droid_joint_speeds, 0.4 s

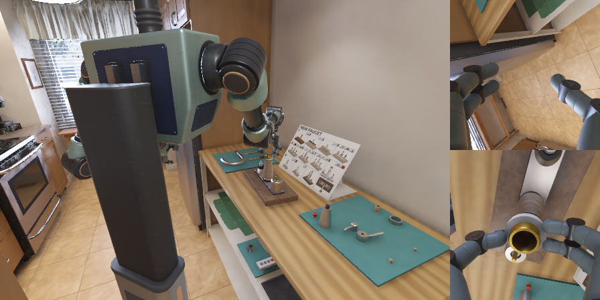R joints 38 -4 59 1 -100 36, 597 -181 1032, -6 8 -100, 83 -54 -9, 36, tips 0 -28 130, 12 25 130, -12 26 130. L joints -23 19 120 1 -55 22, 458 328 1035, 69 13 -72, -71 -8 -70, 60, tips 0 39 145, 12 -38 147, -12 -38 146. Torso joints 940. Base. Camera -434 -426 1498, 84 40 -37, 42 -91 -5

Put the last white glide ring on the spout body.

[0.01, 0.00, -0.07, 0.00, 0.06, 0.00, 0.83, 0.000, 0.000, 0.000, 0.000, 0.000, 0.000, 0.000, 0.000, 0.000, 0.00, 0.00, 0.00, 0.00, 0.00, 0.00, 0.52, 0.000, 0.000, 0.000, 0.000, 0.000, 0.000, 0.000, 0.000, 0.000, 0.000, 0.000, 0.000, 0.000]
